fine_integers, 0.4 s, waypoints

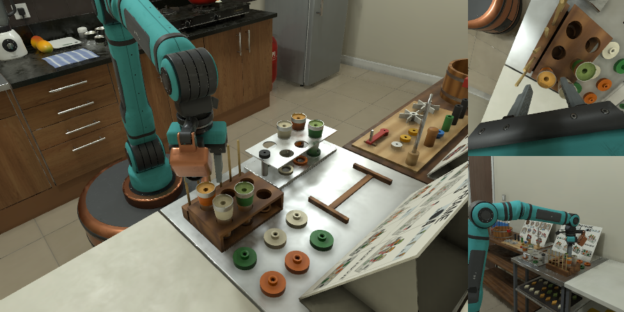R 629 -322 141, 0 0 -100, 89 46 0, 56. Camera 997 -751 570, -46 69 -56, 85 52 -5
62906,-32191,14143,16261,26856,4,5613

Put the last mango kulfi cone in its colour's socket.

62969,-32082,10237,16259,26859,5,5613
